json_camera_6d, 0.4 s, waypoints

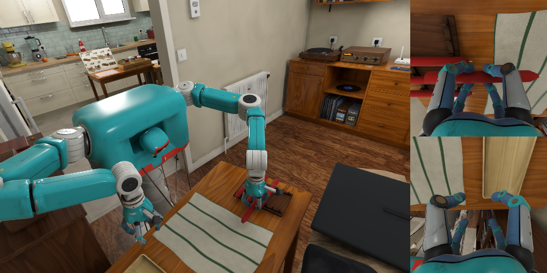R -188 290 699, 9 85 51, -99 14 -5, 63, tips 0 -38 123, 38 0 123, 0 38 123, -38 0 123. L 194 262 871, 9 85 51, 14 50 -85, 25, tips 0 19 122, 19 0 121, 0 -19 122, -19 0 122. Base. Camera 758, -10 -85 -51
{"right": {"position": [-0.188, 0.290, 0.699], "rotation": [0.118, 0.503, -0.856, -0.989, 0.141, -0.053], "gripper": 0.063, "thumb": [0.000, -0.038, 0.123], "index": [0.038, 0.000, 0.123], "middle": [0.000, 0.038, 0.123], "ring": [-0.038, 0.000, 0.123]}, "left": {"position": [0.194, 0.262, 0.871], "rotation": [0.986, -0.150, 0.069, 0.136, 0.501, -0.855], "gripper": 0.025, "thumb": [0.000, 0.019, 0.122], "index": [0.019, 0.000, 0.121], "middle": [0.000, -0.019, 0.122], "ring": [-0.019, 0.000, 0.122]}, "base": [0.000, 0.000, 0.000]}

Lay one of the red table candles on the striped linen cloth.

{"right": {"position": [-0.188, 0.291, 0.699], "rotation": [0.116, 0.504, -0.856, -0.989, 0.140, -0.052], "gripper": 0.063, "thumb": [0.000, -0.039, 0.123], "index": [0.038, 0.000, 0.124], "middle": [0.000, 0.038, 0.124], "ring": [-0.038, 0.000, 0.124]}, "left": {"position": [0.052, 0.313, 0.824], "rotation": [0.987, -0.146, 0.063, 0.129, 0.502, -0.855], "gripper": 0.011, "thumb": [0.000, 0.009, 0.117], "index": [0.005, 0.000, 0.114], "middle": [0.000, -0.004, 0.114], "ring": [-0.003, 0.000, 0.114]}, "base": [0.000, 0.000, 0.000]}
